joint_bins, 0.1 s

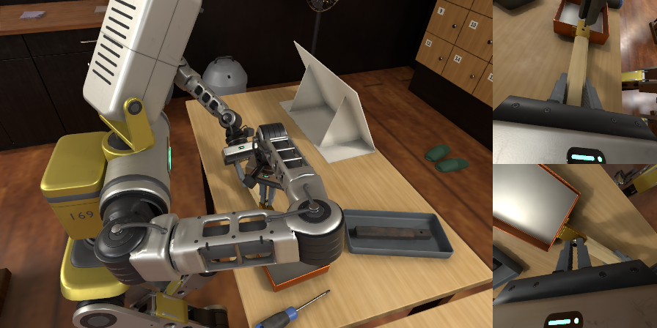R joints 100 14 -97 108 -82 83 -144, 343 12 82, 0 0 -100, -84 55 0, 10. L joints 70 80 -98 131 -66 27 -57, 320 131 34, 16 -81 -57, -98 -19 0, 29. Torso joints 282. Base. Camera 177 -550 732, 14 73 -67, 98 -18 1

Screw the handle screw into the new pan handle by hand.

128 128 128 128 128 128 128 17 128 128 128 128 128 128 128 1 128 128 128 128
